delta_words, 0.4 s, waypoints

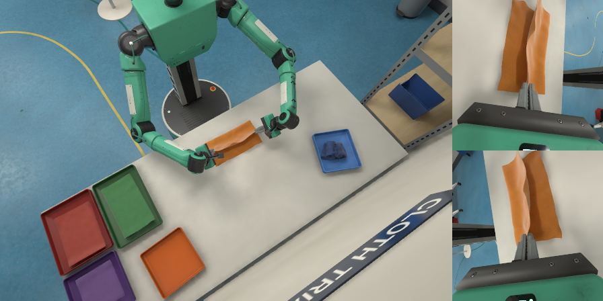R -87 1150 426, 25 80 55, 42 42 -80, 2. L 148 1152 543, -59 80 12, -41 -43 81, 2. Base. Camera 2015, -1 94 35, 100 1 0

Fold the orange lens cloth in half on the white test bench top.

R right 16 down 38 near 28 tipaway 3 cw 1 tipleft 2 close 1 L right 16 down 38 near 30 tipaway 3 cw 1 tipleft 1 close 2 B500500500
